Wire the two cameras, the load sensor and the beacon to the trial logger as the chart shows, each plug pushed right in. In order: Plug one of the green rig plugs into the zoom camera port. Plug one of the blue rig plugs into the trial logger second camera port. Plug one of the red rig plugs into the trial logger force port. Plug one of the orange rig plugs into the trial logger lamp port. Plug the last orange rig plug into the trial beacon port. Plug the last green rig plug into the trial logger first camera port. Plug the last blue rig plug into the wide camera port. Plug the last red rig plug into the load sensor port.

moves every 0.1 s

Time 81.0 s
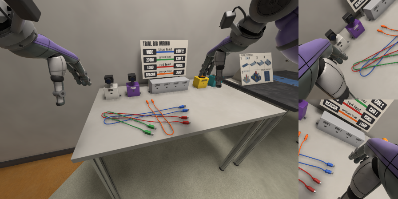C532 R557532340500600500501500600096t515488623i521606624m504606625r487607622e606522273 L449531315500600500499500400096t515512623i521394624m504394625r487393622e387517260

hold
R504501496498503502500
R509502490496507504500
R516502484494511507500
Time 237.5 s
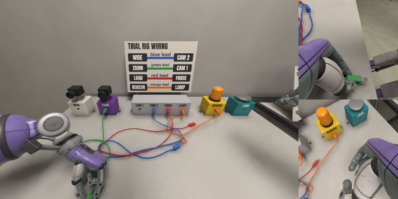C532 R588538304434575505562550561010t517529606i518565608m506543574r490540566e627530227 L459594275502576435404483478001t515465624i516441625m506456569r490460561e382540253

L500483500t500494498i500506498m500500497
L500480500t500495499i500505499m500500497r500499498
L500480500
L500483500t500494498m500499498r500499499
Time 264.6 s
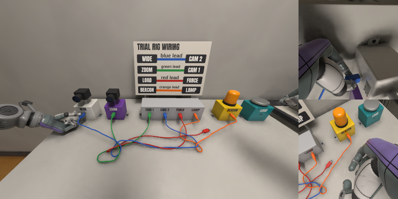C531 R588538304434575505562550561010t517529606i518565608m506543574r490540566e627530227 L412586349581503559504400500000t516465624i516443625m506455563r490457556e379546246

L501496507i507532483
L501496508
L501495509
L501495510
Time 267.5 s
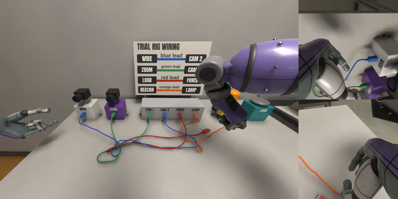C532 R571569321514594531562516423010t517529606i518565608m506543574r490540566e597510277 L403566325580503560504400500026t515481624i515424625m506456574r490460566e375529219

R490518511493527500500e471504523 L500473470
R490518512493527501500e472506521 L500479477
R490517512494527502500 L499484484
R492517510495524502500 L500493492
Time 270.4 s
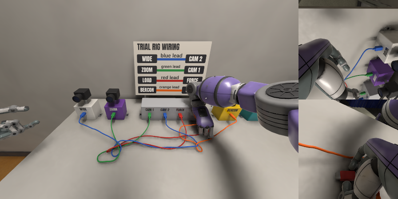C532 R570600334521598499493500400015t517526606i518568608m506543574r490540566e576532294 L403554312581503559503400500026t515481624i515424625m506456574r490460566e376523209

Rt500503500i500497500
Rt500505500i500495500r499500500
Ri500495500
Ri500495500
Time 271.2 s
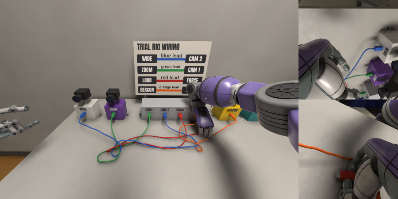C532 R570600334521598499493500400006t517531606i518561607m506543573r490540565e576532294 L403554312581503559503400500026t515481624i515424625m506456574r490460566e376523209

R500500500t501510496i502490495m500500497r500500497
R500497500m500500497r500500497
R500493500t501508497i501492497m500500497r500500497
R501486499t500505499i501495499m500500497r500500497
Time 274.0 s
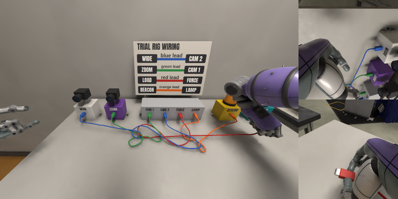C532 R621584322541591510523500403005t518532606i519560608m506545563r490543556e602518275 L403554312581503559503400500026t515481624i515424625m506456574r490460566e376523208

R533502498501494498500
R527502498500495498500
R521501499500497498500e508507493
R512501499500498499500
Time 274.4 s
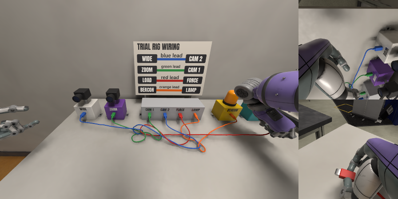C532 R631585322542590512529499404005t518533606i519560608m506545563r490543556e606520272 L403554312581503559503400500026t515481624i515424625m506456574r490460566e376523208

hold
R501500500
hold
hold
hold
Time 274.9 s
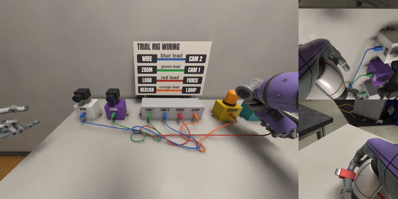C532 R632585322542590513530499405005t518533606i519560608m506545563r490543556e607520271 L403554312581503559503400500026t515481624i515424625m506456574r490460566e376523208

R511501501500495500500
R523502501501490500500e511504488
R535502501501485499500i501492496e517508480
R543503502501482499500t500507497i501491495e519512478
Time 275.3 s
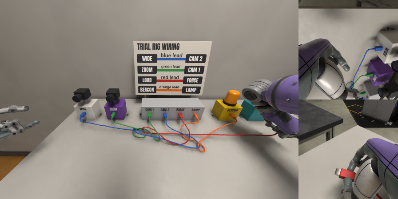C532 R640585322540590518542500409005t518533606i519560608m506545563r490543556e611522267 L403554312581503559503400500026t515481624i515424625m506456574r490460566e376523208

R550504504501478499500t500509496i501490494e520514475
R551504505501476499500t501510496i502489494e519514474
R535504507500474500500t501512495i503487493e517513473
R517503510499472501500t501513494i503486492e514510477
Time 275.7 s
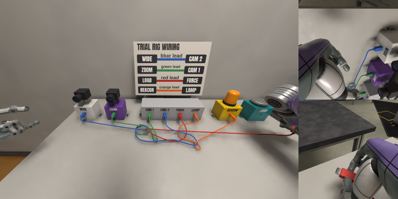C532 R658587325532590531569500428005t519532606i520559608m506545563r490543556e618528257 L403554312581503559503400500026t515481624i515424625m506456574r490460566e376523209

R501502511498471501500
R493501510498471501500i500487492
R490500509498472502500
R489501510497474502500
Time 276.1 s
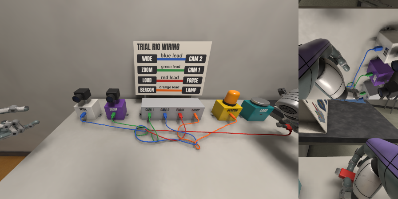C532 R657588329518591537590499457005t519532607i520559608m506545563r490543556e622530248 L403554312581503559503400500026t515481624i515424625m506456574r490460566e376523209

R488501513495478503500
R487501517494482504500t500511495i500488493
R487501519493489504500t500510495i500489493
R489501517493494503500t499506497i500493496
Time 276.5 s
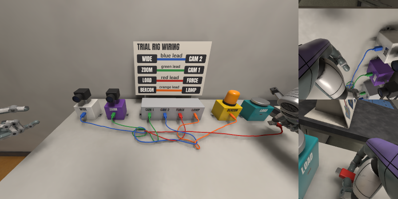C532 R651589335503594533599502485005t519532607i518559608m506545563r490543556e622529250 L403554312581503559503400500026t515481624i515424625m506456574r490460566e376523209

R494500511496498502500
hold
hold
hold
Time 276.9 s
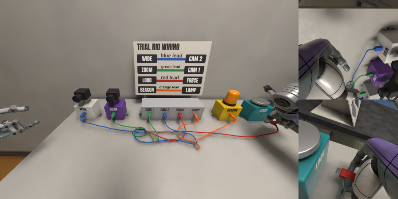C532 R649589338500596528599503488005t518533606i518559608m506545563r490543556e620528253 L403554312581503559503400500026t515481624i515424625m506456574r490460566e376523208

R500500506500497499500
R500500512500495498500
R499500514499495497500
R499501513500495498500
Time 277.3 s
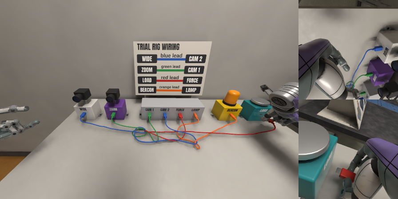C532 R649589342501596527600501493005t518533606i518559608m506545563r490543556e618528256 L403554312581503559504400500026t515481624i515424625m506456574r490460566e376523208

R500501510
R501500507500499499500
R500500504
R500500504
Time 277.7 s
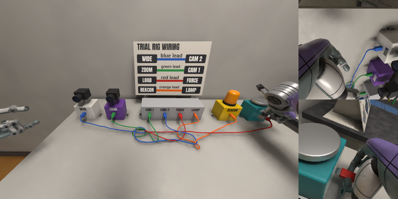C532 R649589346501596527600500496005t518533606i518559608m506545563r490543556e617529259 L403554312581503559503400500026t515481624i515424625m506456574r490460566e376523209

R500499504496500501500
R499498504493500501500
R499498503494499500500
R499499502t501507497i502491495
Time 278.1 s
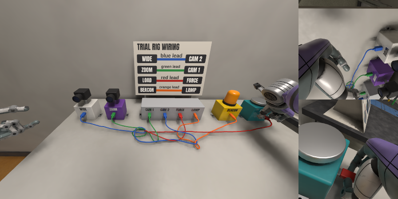C532 R649589346501598520600500496005t517533606i518560608m506545563r490543556e614528263 L403554312581503559503400500026t515481624i515424625m506456574r490460566e376523209

Rt501508496i502490494
Rt501510495i502488493
Rt501511495i503487493
Rt501515493i503484490e498496502 Le500500500
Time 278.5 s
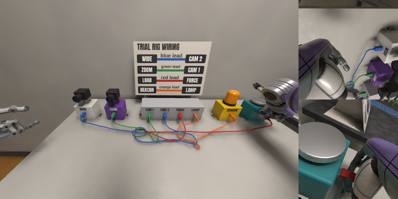C531 R649589346501598520600500496005t518533606i519559608m506545563r490543556e614528264 L403554312581503559503400500026t515481624i515424625m506456574r490460566e376523209

R498499503t502519489i504480486
R496499505t502520489
R495499506i503479486
R495499507t504520489
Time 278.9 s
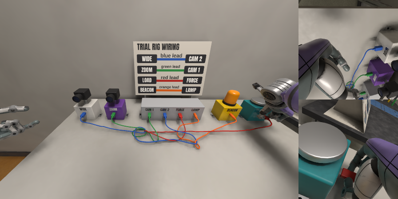C531 R649589347501598520600500496004t516534606i518559608m506545563r490543556e613527265 L403554312581503559504400500026t515481624i515424625m506456574r490460566e376523209

R496498508
R496498509t504520488
R495499510
R495499511
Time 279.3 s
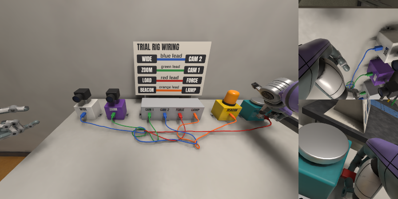C531 R649589348501598520600500496004t516534606i518559608m506545563r490543556e613527266 L403554312581503559504400500026t515481624i515424625m506456574r490460566e376523209

R496499511
R495499511
R495499511501499500500
hold
